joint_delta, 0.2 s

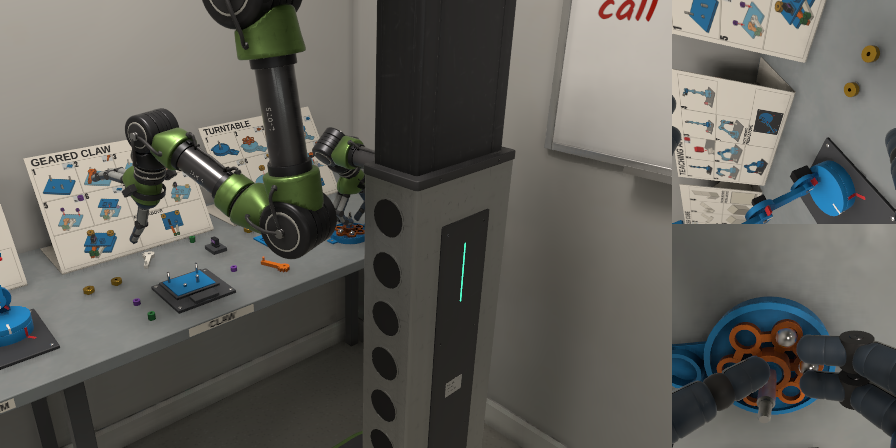R joints -8 -12 106 -40 -99 -85, 381 -249 56, 0 0 -100, 2 100 0, 15, tips 0 -17 130, 12 16 130, -12 16 131. L joints 19 -16 133 1 -100 -4, 464 341 232, 80 21 -56, -54 -14 -83, 126, tips 0 75 145, 12 -74 147, -12 -74 147. Torso joints 686. Base. Camera -733 751 692, 70 -59 -39, -65 -76 -1

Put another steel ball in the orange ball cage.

R503514547492455457506t500497500i500503500m500503500 B500500500
